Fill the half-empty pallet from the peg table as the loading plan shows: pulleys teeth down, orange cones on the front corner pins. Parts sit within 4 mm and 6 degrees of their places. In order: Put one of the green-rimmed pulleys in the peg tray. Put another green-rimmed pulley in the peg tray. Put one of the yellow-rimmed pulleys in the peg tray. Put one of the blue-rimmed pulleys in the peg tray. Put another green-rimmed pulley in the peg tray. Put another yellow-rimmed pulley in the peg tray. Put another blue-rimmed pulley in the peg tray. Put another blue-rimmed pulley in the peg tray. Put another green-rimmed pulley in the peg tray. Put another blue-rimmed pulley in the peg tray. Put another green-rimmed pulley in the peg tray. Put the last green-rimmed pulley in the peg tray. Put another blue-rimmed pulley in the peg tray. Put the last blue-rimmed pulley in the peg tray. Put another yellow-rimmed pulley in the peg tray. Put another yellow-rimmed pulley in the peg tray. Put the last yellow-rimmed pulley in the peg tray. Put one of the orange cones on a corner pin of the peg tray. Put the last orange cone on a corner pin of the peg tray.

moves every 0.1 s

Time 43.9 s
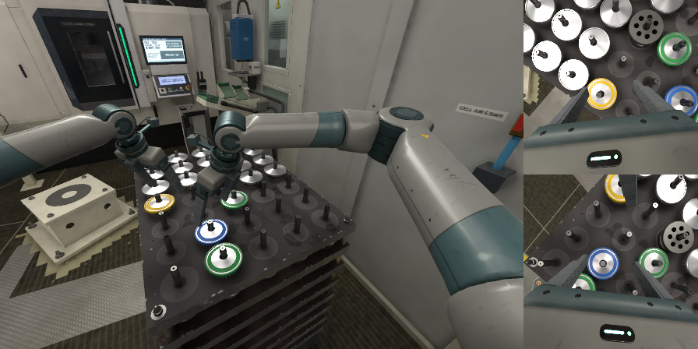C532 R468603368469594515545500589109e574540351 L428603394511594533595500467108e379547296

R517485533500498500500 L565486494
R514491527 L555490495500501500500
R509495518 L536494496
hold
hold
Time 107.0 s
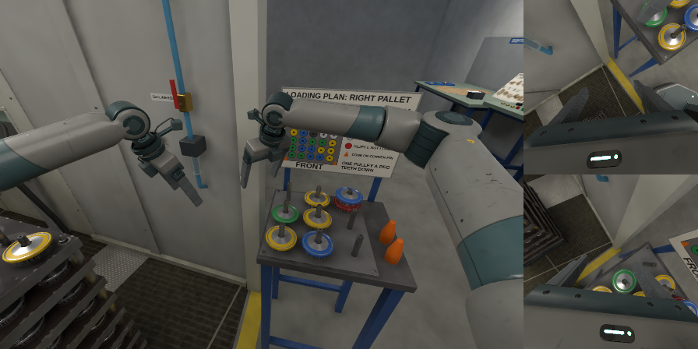C533 R501600399481594528583500556108e586541347 L448600378522594526575500434108e373548291

B501443432
B501449438
B501455444
B502460452
B502467460
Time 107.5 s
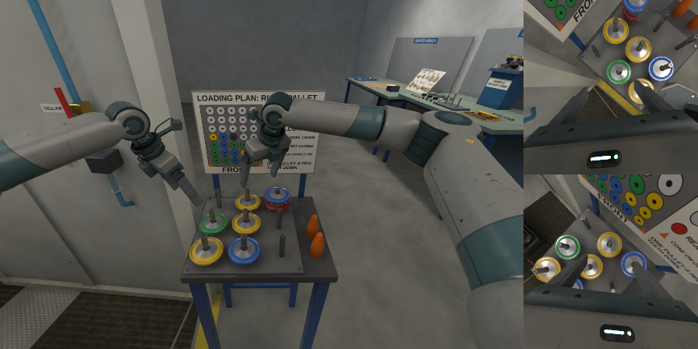C532 R501600399481594528583500556108e588541347 L448600378522594526575500434108e375548293

L498499499 B501474468
B501481476
B501488486
B500495494
hold
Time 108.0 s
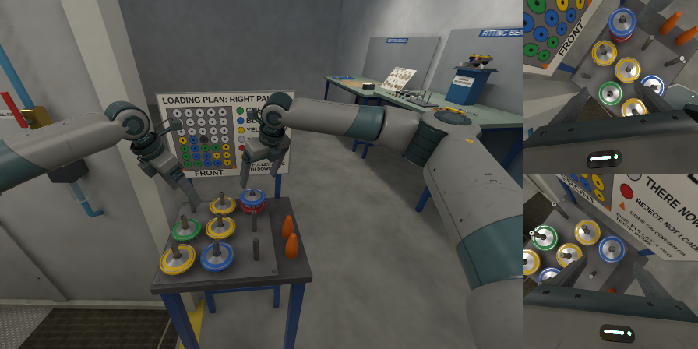C533 R501600399481594528583500556108e592541347 L448600378522594526575500434108e378548296

hold
hold
hold
hold
R500499499
